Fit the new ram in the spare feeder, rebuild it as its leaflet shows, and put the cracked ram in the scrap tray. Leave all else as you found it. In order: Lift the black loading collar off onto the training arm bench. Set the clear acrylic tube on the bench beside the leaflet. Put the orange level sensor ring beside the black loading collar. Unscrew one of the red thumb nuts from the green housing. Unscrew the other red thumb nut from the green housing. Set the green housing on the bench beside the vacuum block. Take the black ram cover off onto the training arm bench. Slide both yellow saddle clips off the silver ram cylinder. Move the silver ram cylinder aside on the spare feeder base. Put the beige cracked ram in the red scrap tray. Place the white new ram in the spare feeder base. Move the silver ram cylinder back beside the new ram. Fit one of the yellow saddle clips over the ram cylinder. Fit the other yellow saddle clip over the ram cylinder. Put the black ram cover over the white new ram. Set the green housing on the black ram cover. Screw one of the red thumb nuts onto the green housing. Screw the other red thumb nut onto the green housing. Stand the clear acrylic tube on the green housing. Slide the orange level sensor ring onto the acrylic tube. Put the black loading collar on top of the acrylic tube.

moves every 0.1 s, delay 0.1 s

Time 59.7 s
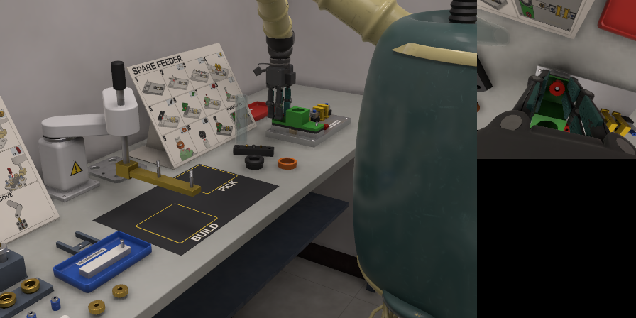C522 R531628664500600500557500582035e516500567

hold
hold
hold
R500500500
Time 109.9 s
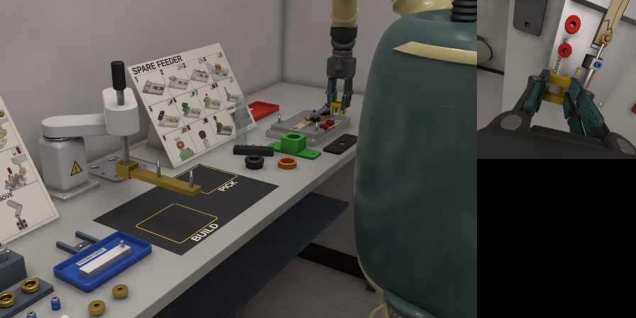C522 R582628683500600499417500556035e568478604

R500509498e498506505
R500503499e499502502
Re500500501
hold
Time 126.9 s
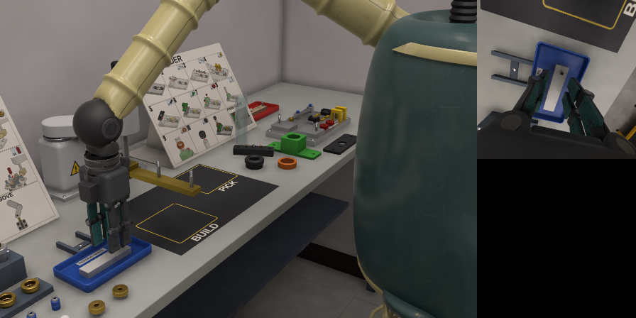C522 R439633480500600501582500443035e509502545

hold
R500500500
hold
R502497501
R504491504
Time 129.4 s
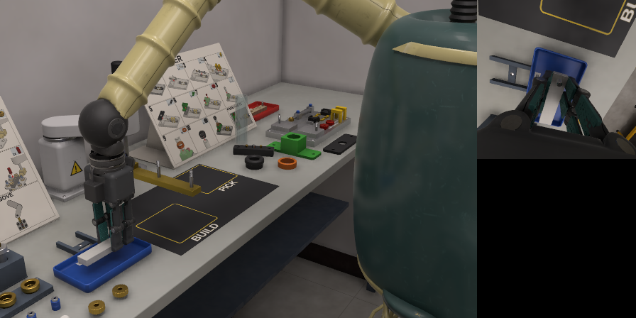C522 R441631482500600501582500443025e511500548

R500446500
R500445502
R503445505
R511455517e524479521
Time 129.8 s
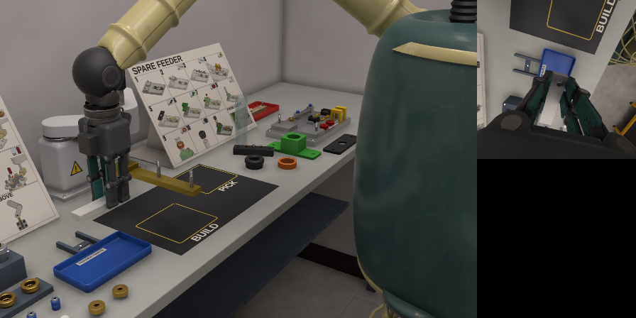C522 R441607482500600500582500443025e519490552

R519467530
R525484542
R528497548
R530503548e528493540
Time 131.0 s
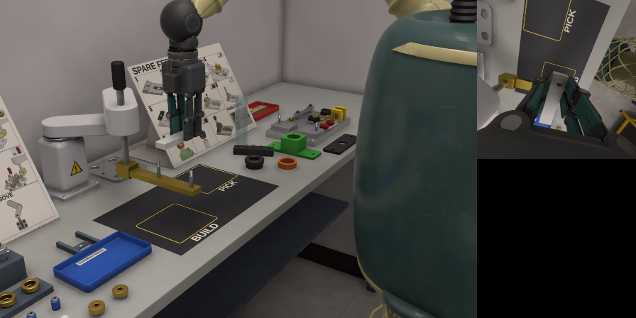C522 R473597536500600500582500443025e558477595

R529506546
R528506546500499499500
R528505545e539508529
R529504545e540509528
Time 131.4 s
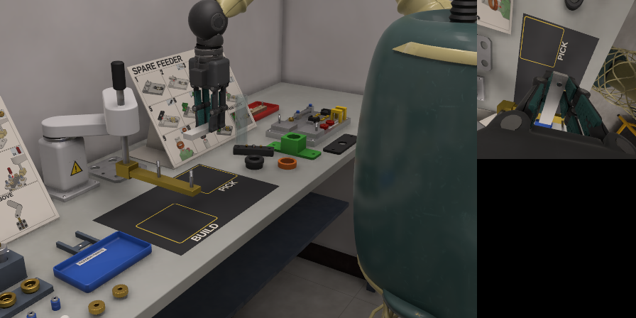C522 R485599556500600500583500444025e574479609

R530504546e542509526
R530504546e543510524
R529503546501500500500e544512523
R529504546e545514522
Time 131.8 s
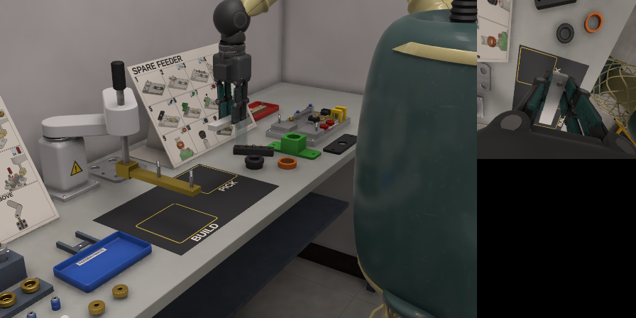C522 R498601576500600499583500444025e592483621

R529505546e545516520
R529506547e544518518
R529506548e544519517
R529505548e544520515
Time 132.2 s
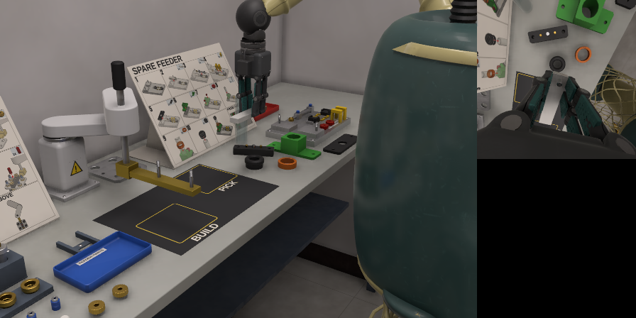C522 R511603596500600499583500444025e613491631

R529504547e545522513
R530504546e544524511
R530504547e544524509
R530504547e541524507
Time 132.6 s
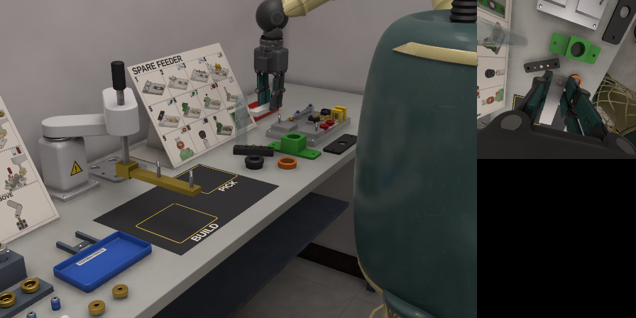C522 R523605617500600499583500444025e633501638

R530505547e539524505
R529505548e537527504
R529504548e535528503
R529503548e533527502
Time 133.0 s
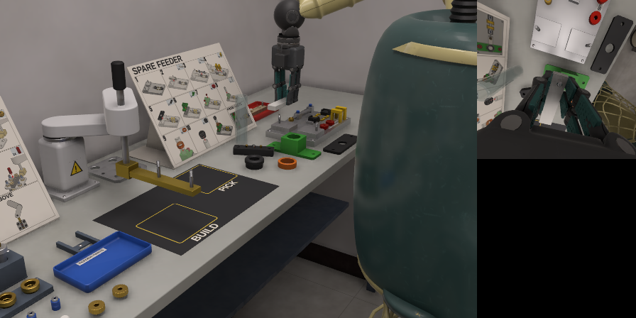C522 R536608637499600499583500444025e651513641

R528503547e529527502
R527510544e524527502
R524521540e518527503
R516535529e508523505
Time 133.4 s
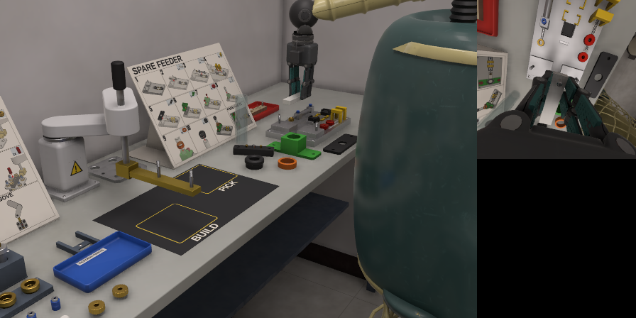C522 R548610657500600499583500444025e665527642

R508544517e499516506
R503539507e495512506
R501527501501499500500
R500513499
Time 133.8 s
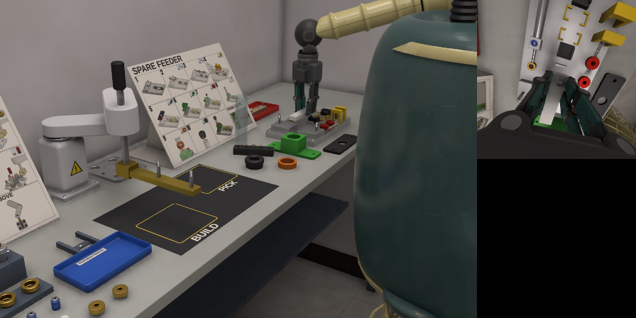C522 R553627666500600499583499444025e666535644

hold
hold
hold
R500502500
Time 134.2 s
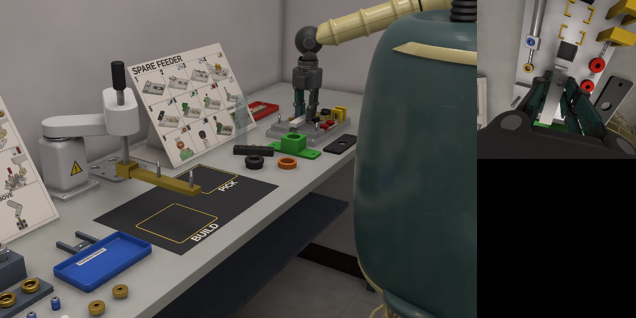C522 R553630666500600500583500445025e665536645

R500504500
R500505500
R500505500
R500503499
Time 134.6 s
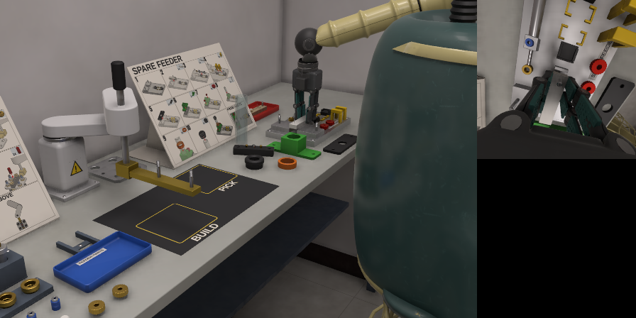C522 R553632666500600500583500445025e665536645

R500501499
hold
hold
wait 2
R500502499
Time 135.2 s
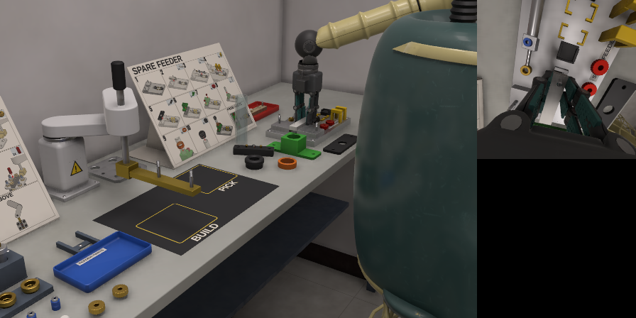C522 R553633666500600500583500445025e664536645

R499505499
R499506499500501500500
R500506500
hold
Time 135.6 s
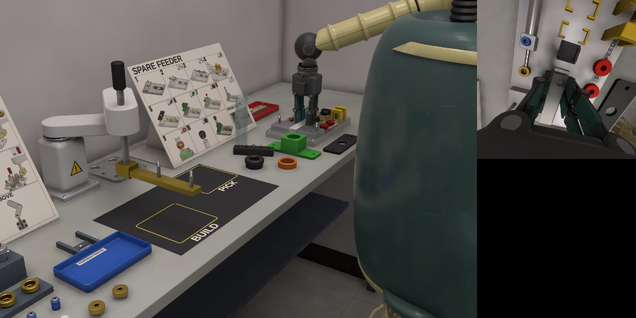C522 R553636666500600500583500444025e664536646

hold
hold
R499500499500500500515
hold
hold
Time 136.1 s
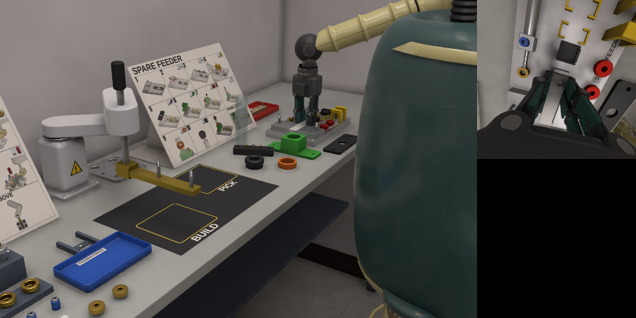C522 R553636666500600500583500444030e663536646

hold
R500498500
R500490500e504502499
R501482502
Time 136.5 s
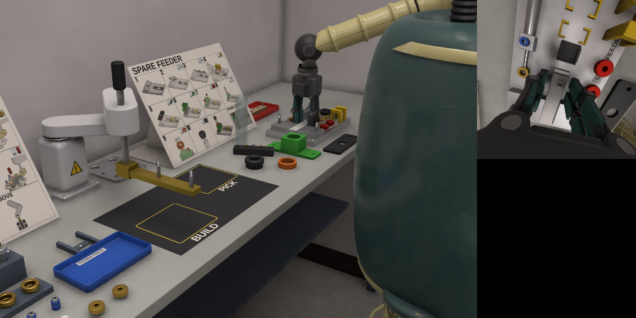C522 R553636666500600500583500444040e663536646

R501475511
R501474523500500500492
R502484535e495498501
R503497543e490501504
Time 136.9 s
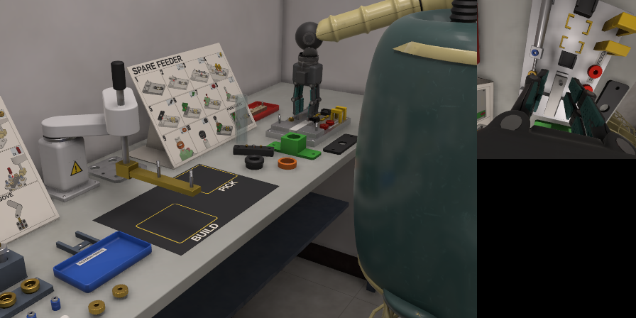C522 R553627672500600500583500444037e665535644

R504504545e487500505
R503503541e488498504
R502502530501499500500e489499504
R501501519e492500503
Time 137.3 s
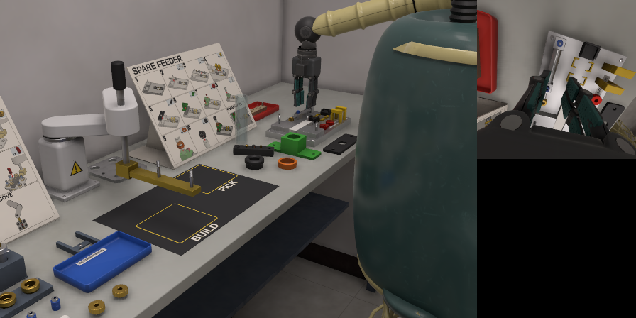C522 R555627691500600499583499444032e661534646

R500501508
R500499501
hold
R499499498
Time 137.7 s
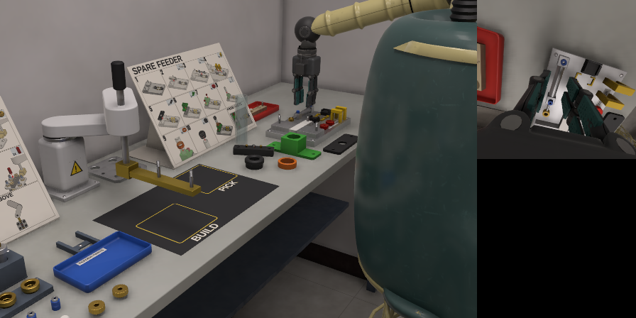C522 R555628696500600500583500445032e659534647

R499501499
R499509499
R499518498
R499522498
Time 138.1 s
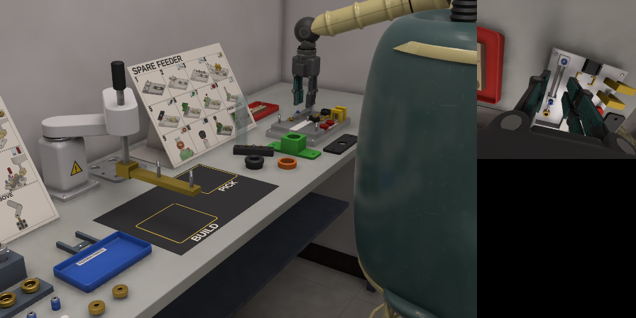C522 R555629696500600500583500445032e658534647

R500519500
R501512500
hold
hold
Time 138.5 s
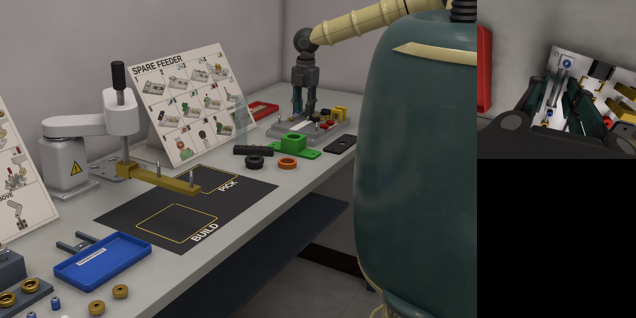C522 R555637696500600500583500445032e656536648

hold
hold
hold
R499498498
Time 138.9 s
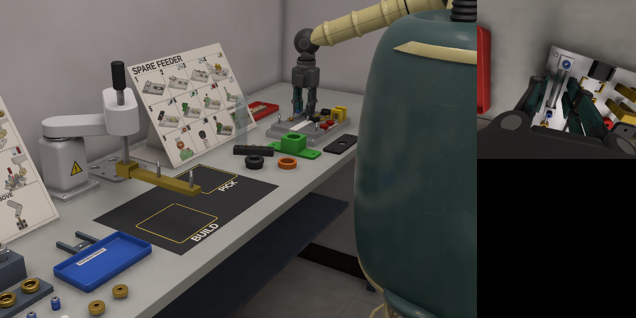C522 R555637696500600500583500445032e656535648

Re503503500
hold
hold
R500499500
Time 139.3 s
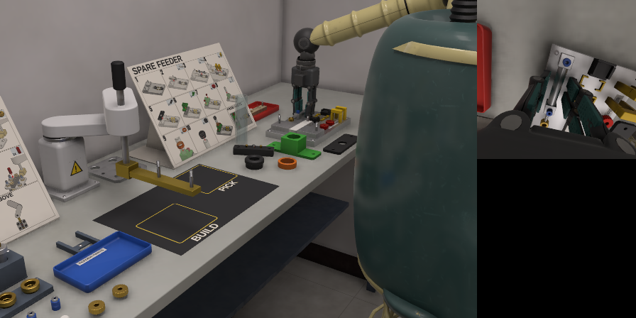C522 R554637695500600500583500445032e657536648

hold
R500499500
R501499500500501500500
R501499500500501500475
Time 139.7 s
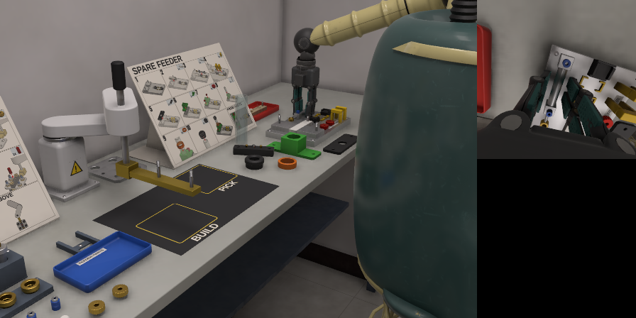C522 R555637695500600500583500445032e657536648

R500499500
hold
hold
hold
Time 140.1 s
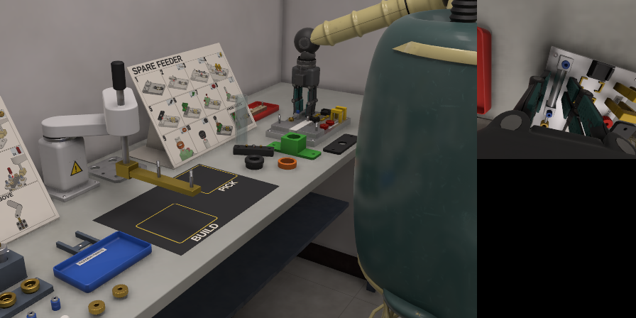C522 R555637696500600500583500444032e657536648

hold
hold
hold
R501494499
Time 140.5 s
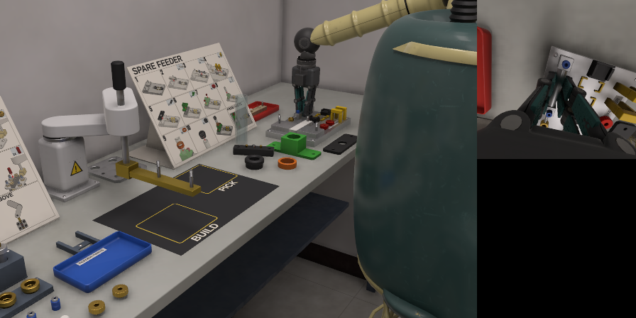C522 R555636696500600500583500444015e657536648

R502485498
R508480494e519510496
R516483489e532532496
R521489486e541553495
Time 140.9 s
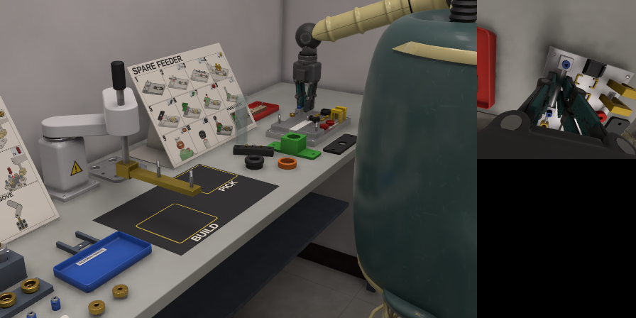C522 R556631695500600500583500444015e661538647

R522494485e538564494
R520498486500499499500e531566493
R515500489e519552494
R508500493
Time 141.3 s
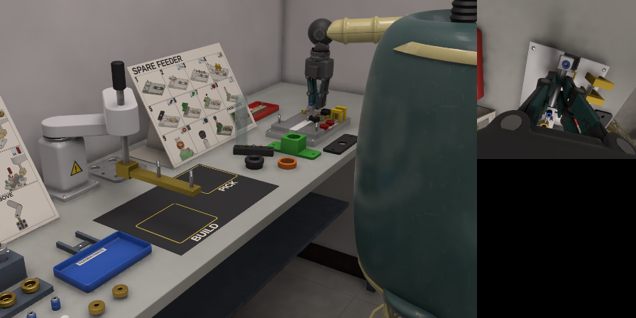C522 R566629689499600500583501445015e677565644

hold
hold
R497497496
R497498495
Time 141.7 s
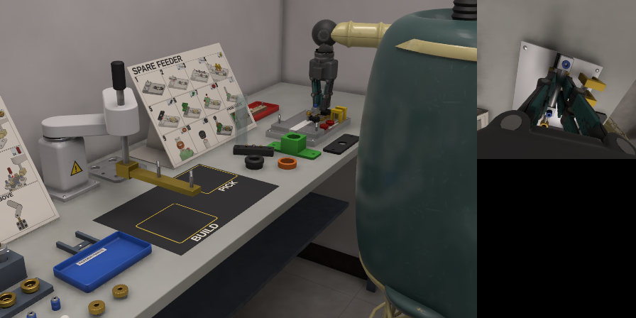C522 R568629689500600500583500445015e679569644

R496500495500501500500
R496503496
R498505498
R499506499
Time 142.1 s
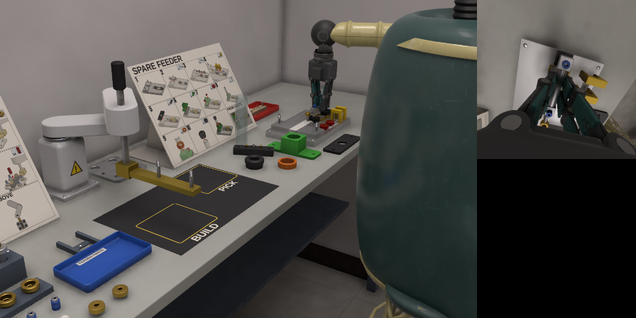C522 R567629688500600500583500444015e678567644

R499507500
R500508501
hold
hold
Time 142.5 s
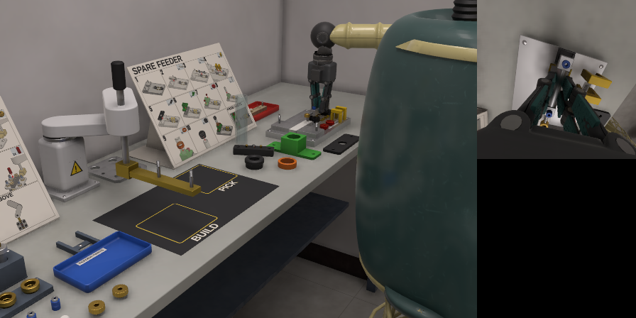C522 R567631687500600499583500444015e679568644

hold
hold
R502499502
R502493502
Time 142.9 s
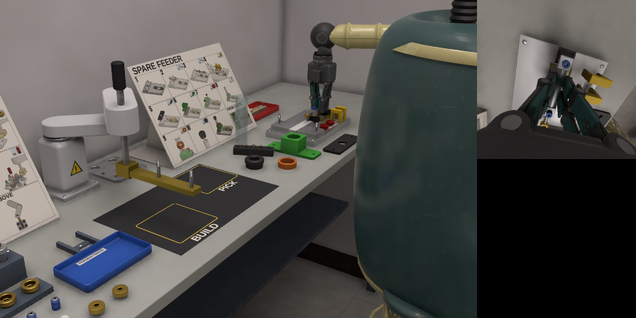C522 R567631687500600499583500444015e679569644

R500488501
R499487499
R499491497
hold
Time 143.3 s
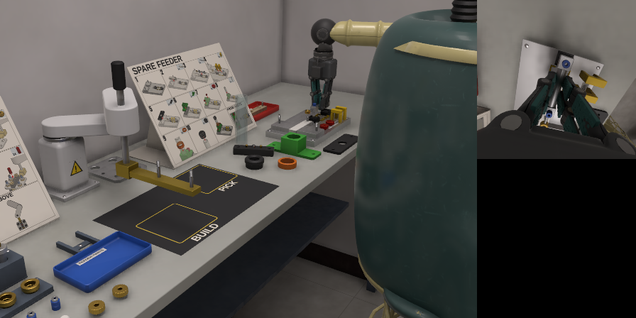C522 R567628688500600500583500444015e679569644

hold
hold
hold
hold
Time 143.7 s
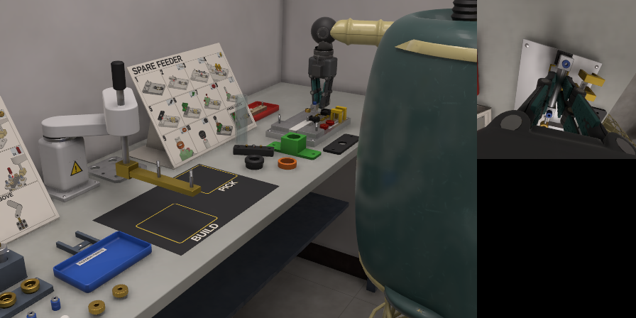C522 R567627688500600500583500444015e679568644

hold
R499500499
hold
hold
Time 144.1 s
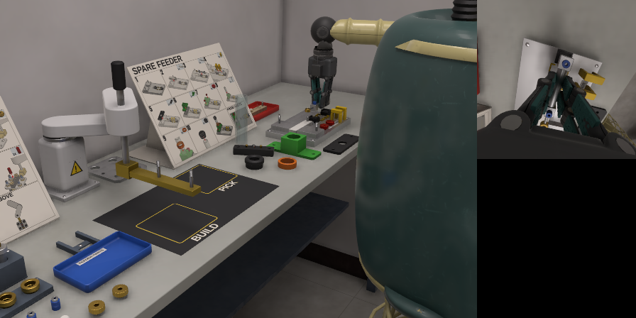C522 R567627687500600500583500444015e679568644

hold
R500501500
hold
hold
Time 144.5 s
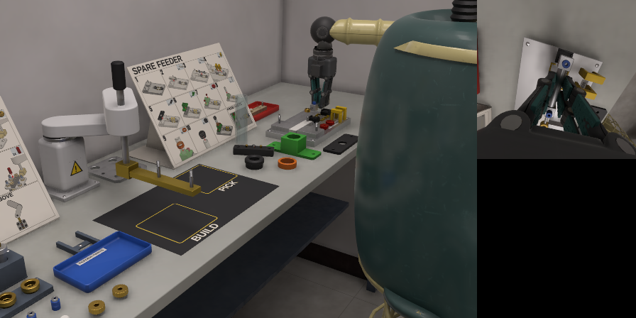C522 R567627687500600500583500444015e679568644

hold
hold
hold
hold
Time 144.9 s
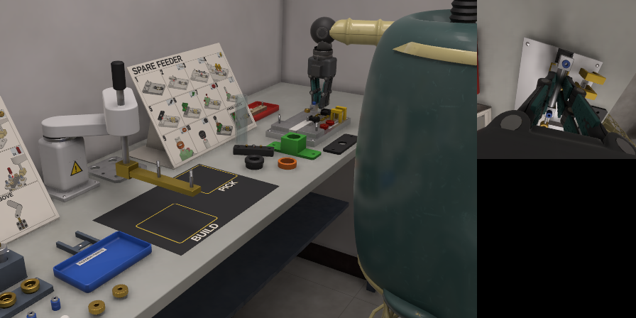C522 R567627687500600500583500444015e679569644

Re500497500
R500500499e500492500
Re500488500
Re500486500
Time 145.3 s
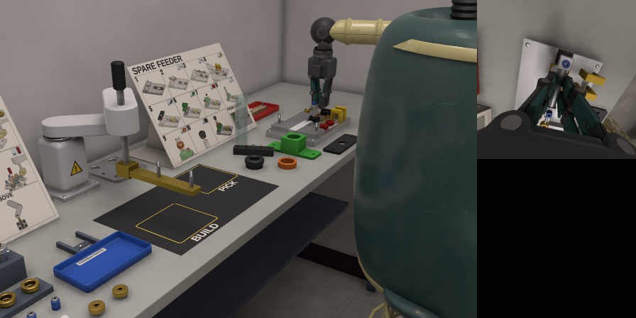C522 R567627688500600500583500444015e679567644

Re499483500
Re499481501
Re499480501
Re499480501
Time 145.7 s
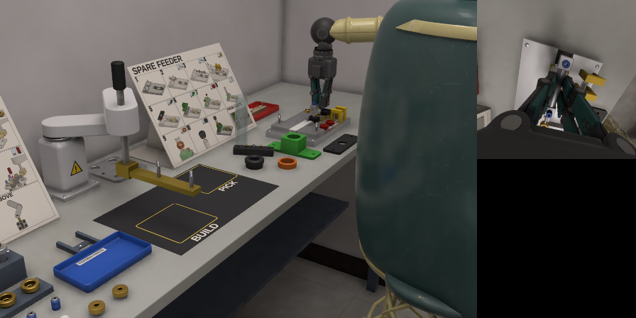C522 R567627688500600500583500444015e678559644

Re498480501
Re499483500
R499498498e500486500
Re500490500
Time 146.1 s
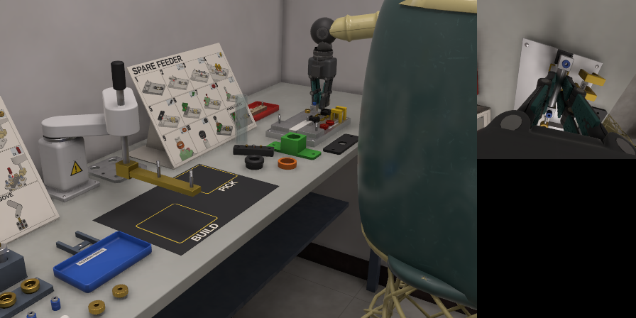C522 R567627688500600500583500444015e677549645

hold
hold
hold
hold
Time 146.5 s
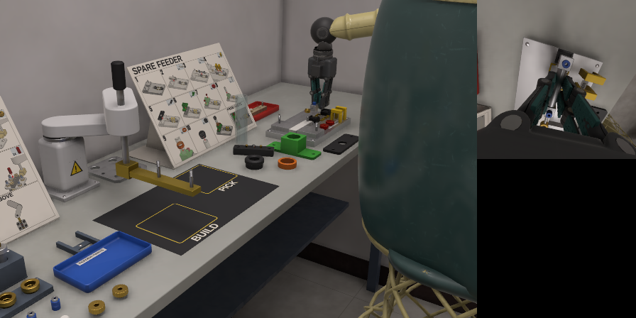C522 R567627687500600500583500444015e677546645

hold
hold
hold
Re499493500
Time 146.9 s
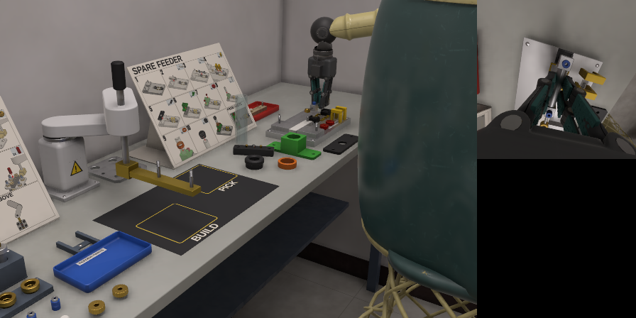C522 R567627687500600500583500444015e677546645

Re496483501
Re494476501
Re491471501
Re490467500
